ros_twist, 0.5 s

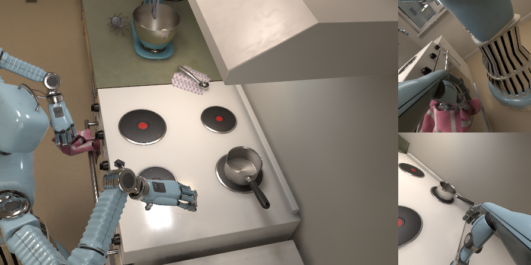R 550 -201 1061, 0 0 -100, 100 0 0, 108, tips 16 23 126, 25 155 127, 7 155 127, -11 156 122, -28 156 103. L 228 322 807, -4 21 -98, -20 96 21, 0, tips 15 -80 126, 24 -92 127, 5 -93 127, -11 -90 122, -28 -92 106. Camera 283 -840 2183, 29 60 -74, 95 -26 16

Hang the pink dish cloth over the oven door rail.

right_twist: {linear: {x: 0.000, y: 0.000, z: 0.000}, angular: {x: 0.00, y: 0.00, z: 0.00}}
right_gripper: {position: 0.108}
right_thumb: {thumb_x: 0.000, thumb_y: 0.000, thumb_z: 0.000}
right_index: {index_x: 0.000, index_y: 0.000, index_z: 0.000}
right_middle: {middle_x: 0.000, middle_y: 0.000, middle_z: 0.000}
right_ring: {ring_x: 0.000, ring_y: 0.000, ring_z: 0.000}
right_little: {little_x: 0.000, little_y: 0.000, little_z: 0.000}
left_twist: {linear: {x: 0.011, y: 0.000, z: -0.119}, angular: {x: -0.01, y: -0.01, z: -0.23}}
left_gripper: {position: 0.000}
left_thumb: {thumb_x: 0.000, thumb_y: 0.000, thumb_z: 0.000}
left_index: {index_x: 0.000, index_y: 0.000, index_z: 0.000}
left_middle: {middle_x: 0.000, middle_y: 0.000, middle_z: 0.000}
left_ring: {ring_x: 0.000, ring_y: 0.000, ring_z: 0.000}
left_little: {little_x: 0.000, little_y: 0.000, little_z: 0.000}
